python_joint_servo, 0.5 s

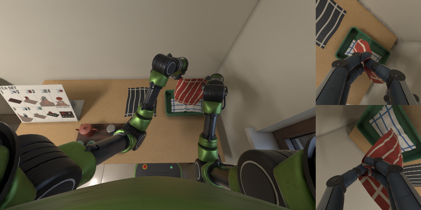R joints 0 -1 134 -26 -67 -143, 557 -271 1078, 53 -4 -85, -69 57 -46, 0, tips 0 -8 144, 12 1 146, -12 0 145. L joints -31 25 111 16 -77 152, 590 -110 1121, 37 -16 -91, 46 -83 33, 0, tips 0 0 143, 12 -4 146, -12 -1 147. Torso joints 667. Base. Camera 99 1 1655, 48 1 -88, 2 -100 0
right.servo_j([-0.003, -0.020, 2.332, -0.448, -1.177, -2.502])
right.gripper.move(0.000)
right.move_thumb(0.000, -0.008, 0.144)
right.move_index(0.012, 0.001, 0.146)
right.move_middle(-0.012, 0.000, 0.145)
left.servo_j([-0.540, 0.433, 1.936, 0.275, -1.336, 2.652])
left.gripper.move(0.000)
left.move_thumb(0.000, 0.000, 0.143)
left.move_index(0.012, -0.004, 0.146)
left.move_middle(-0.012, -0.001, 0.147)
torso.move(0.667)
base.move(0.000, 0.000, 0.000)

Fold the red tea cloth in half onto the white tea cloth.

right.servo_j([0.128, 0.063, 2.333, -0.268, -1.314, -2.815])
right.move_thumb(0.000, 0.020, 0.126)
right.move_index(0.012, -0.021, 0.132)
right.move_middle(-0.012, -0.020, 0.132)
left.servo_j([-0.626, 0.368, 1.968, 0.147, -1.298, 2.854])
left.move_thumb(0.000, -0.025, 0.126)
left.move_index(0.012, 0.020, 0.132)
left.move_middle(-0.012, 0.023, 0.132)
